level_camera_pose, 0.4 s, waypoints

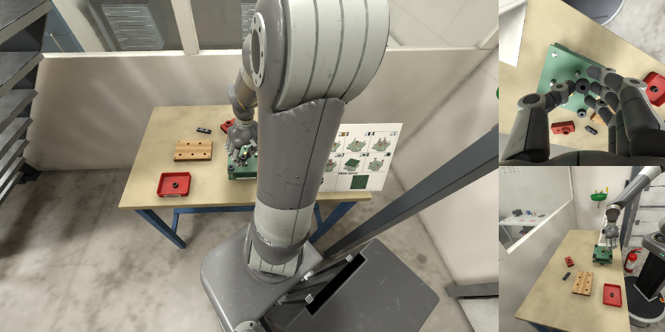R -22 625 489, -3 100 -1, -90 -3 -43, 24, tips 0 -23 176, 30 16 177, 0 24 178, -30 16 177. Base. Head -36 55. Camera 795, 0 82 57, 100 0 0
R494656372497600499410497457024t500500500i500500500m500500500r500500500 B500500500 E500500

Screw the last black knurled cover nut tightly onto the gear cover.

R510658369498600497440497420009t500504498m500493498
